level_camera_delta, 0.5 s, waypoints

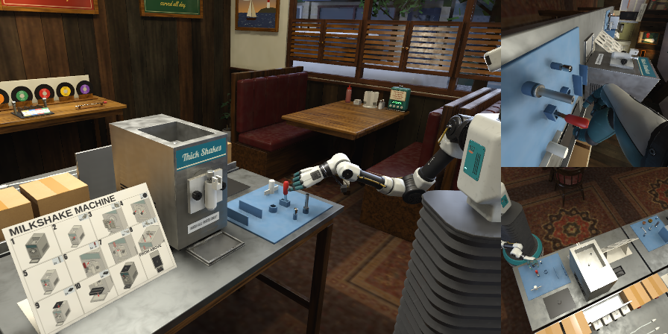R 210 656 1447, -61 58 55, -67 0 -74, 29, tips 15 16 124, 15 77 126, 7 43 74, -10 40 66, -21 39 59. Base. Camera 759, 1 36 93, 100 -3 0

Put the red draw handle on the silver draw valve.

R465529527501501501501t500500501i500500500m500500500r500500500l500500500 B500500500
